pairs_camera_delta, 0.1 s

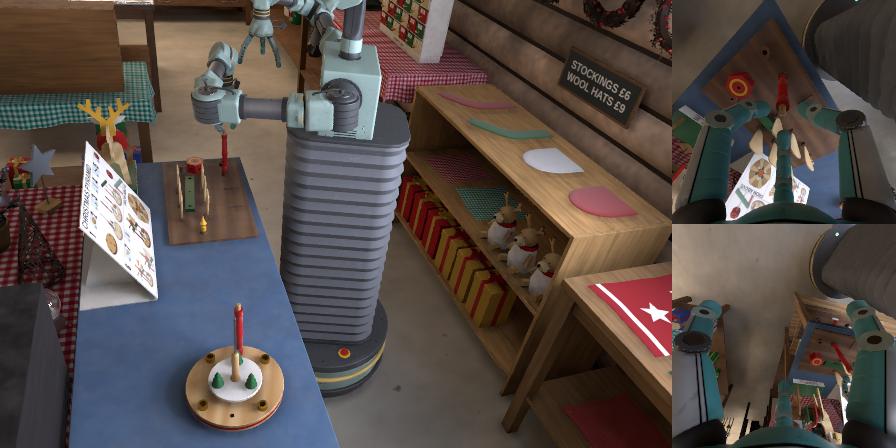R -284 -623 2036, -10 80 59, 0 59 -81, 142, tips 0 -82 147, 71 41 147, -71 41 147. L -381 -338 1849, -10 80 59, 98 -2 20, 37, tips 0 26 147, 23 -14 147, -23 -14 146. Base. Camera 1066, 10 -80 -59

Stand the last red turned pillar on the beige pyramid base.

R: position x=+0 y=+0 z=+0 rotation rx=+0.1 ry=+0.0 rz=+0.0 index index_x=+0 index_y=+0 index_z=+0 middle middle_x=+0 middle_y=+0 middle_z=+0 | L: position x=-5 y=+23 z=+17 rotation rx=+0.0 ry=+0.4 rz=+0.3 thumb thumb_x=+0 thumb_y=+0 thumb_z=+0 index index_x=+0 index_y=+0 index_z=+0 middle middle_x=+0 middle_y=+1 middle_z=+0 | base forward=+0 left=+0 turn_left=+0.0
